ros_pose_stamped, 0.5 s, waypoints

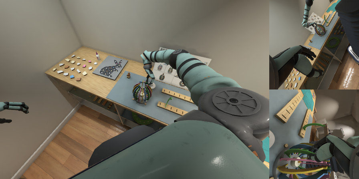R 419 -317 152, -18 39 -90, -97 -22 10, 6, tips 12 28 105, 18 46 106, 3 46 104. L 383 366 334, 0 -2 -100, -34 94 -2, 46, tips 12 -10 104, 18 -69 106, 3 -69 106. Base. Head -25 55. Camera 60 -30 709, 52 -24 -82, -42 -91 0
right_pose: {position: {x: 0.4193, y: -0.3175, z: 0.1516}, orientation: {x: -0.756, y: 0.616, z: 0.200, w: 0.096}}
right_gripper: {position: 0.0055}
right_thumb: {thumb_x: 0.0122, thumb_y: 0.0279, thumb_z: 0.1049}
right_index: {index_x: 0.0182, index_y: 0.0459, index_z: 0.1058}
right_middle: {middle_x: 0.0033, middle_y: 0.0461, middle_z: 0.1035}
left_pose: {position: {x: 0.3834, y: 0.3662, z: 0.3343}, orientation: {x: 0.174, y: -0.985, z: 0.009, w: 0.000}}
left_gripper: {position: 0.0461}
left_thumb: {thumb_x: 0.0124, thumb_y: -0.0101, thumb_z: 0.1045}
left_index: {index_x: 0.0178, index_y: -0.0687, index_z: 0.1057}
left_middle: {middle_x: 0.0029, middle_y: -0.0688, middle_z: 0.1055}
base: {forward: 0.0000, left: 0.0000, turn_left: 0.000}
head: {pan: -0.438, tilt: 0.959}

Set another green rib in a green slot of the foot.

right_pose: {position: {x: 0.4231, y: -0.3412, z: 0.2011}, orientation: {x: -0.763, y: 0.608, z: 0.200, w: 0.094}}
right_gripper: {position: 0.0142}
right_thumb: {thumb_x: 0.0122, thumb_y: 0.0255, thumb_z: 0.1049}
right_index: {index_x: 0.0182, index_y: 0.0534, index_z: 0.1059}
right_middle: {middle_x: 0.0022, middle_y: 0.0532, middle_z: 0.1055}
left_pose: {position: {x: 0.3830, y: 0.3663, z: 0.3343}, orientation: {x: 0.174, y: -0.985, z: 0.009, w: 0.000}}
left_gripper: {position: 0.0463}
left_thumb: {thumb_x: 0.0126, thumb_y: -0.0096, thumb_z: 0.1044}
left_index: {index_x: 0.0177, index_y: -0.0689, index_z: 0.1057}
left_middle: {middle_x: 0.0030, middle_y: -0.0689, middle_z: 0.1055}
